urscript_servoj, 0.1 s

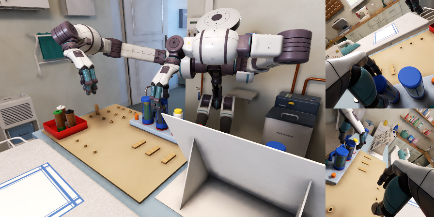R joints -28 118 78 77 126 -77 -47, 791 -435 232, 0 0 -100, 47 88 1, 55, tips 21 21 153, 30 96 155, 6 95 155. L joints 144 20 -92 110 71 -85 89, 686 -136 163, -1 -2 -100, -100 6 1, 64, tips 22 -16 153, 30 -100 155, 5 -99 154. Torso joints 280. Base. Camera 1444 192 479, -85 -36 -38, -38 92 -2
servoj([-0.4934, 2.0518, 1.3582, 1.3438, 2.2038, -1.3481, -0.8279]) # right
rq_move(138) # right
set_thumb([0.021, 0.021, 0.153]) # right
set_index([0.030, 0.096, 0.155]) # right
set_middle([0.006, 0.095, 0.155]) # right
servoj([2.5188, 0.3417, -1.6068, 1.9244, 1.2358, -1.4909, 1.5553]) # left
rq_move(118) # left
set_thumb([0.022, -0.016, 0.153]) # left
set_index([0.030, -0.100, 0.155]) # left
set_middle([0.005, -0.099, 0.154]) # left
set_torso([0.280])
set_base([0.000, 0.000, 0.0000])

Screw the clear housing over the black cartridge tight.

servoj([-0.4909, 2.0524, 1.3592, 1.3418, 2.2041, -1.3510, -0.8274]) # right
set_thumb([0.021, 0.020, 0.153]) # right
servoj([2.5778, 0.2318, -1.6612, 1.8521, 1.3116, -1.6954, 1.9097]) # left
set_torso([0.278])
set_base([0.000, 0.000, 0.0002])
